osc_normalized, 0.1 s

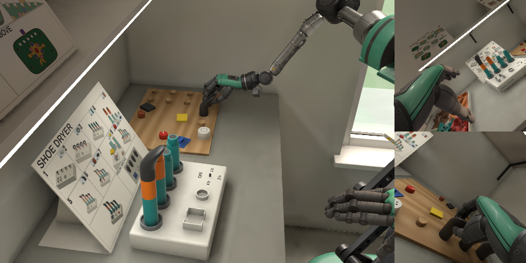R 410 -647 82, 51 -32 -80, 68 -42 60, 17, tips 15 30 124, 23 61 126, 7 62 126, -10 40 59, -21 40 53. L 553 245 312, 41 -46 -79, -52 59 -62, 96, tips 15 12 123, 21 -106 124, 4 -106 125, -13 -107 122, -28 -104 102. Base. Camera 988 580 806, -33 -77 -54, -92 39 1

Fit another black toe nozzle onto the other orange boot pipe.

[0.000, -0.001, 0.003, 0.000, 0.000, 0.000, 0.96, 0.000, 0.000, 0.000, 0.000, 0.000, 0.000, 0.000, 0.000, 0.000, 0.001, 0.005, -0.011, -0.001, 0.003, -0.007, 0.000, 0.000, 0.000, 0.000, 0.000, 0.000, -1.00, 0.000, 0.000, 0.000, 0.000, 0.000, 0.000, 0.000, 0.000, 0.000, 0.000, 0.000, 0.000, 0.000, 0.000, 0.000, 0.000, 0.000, 0.000]
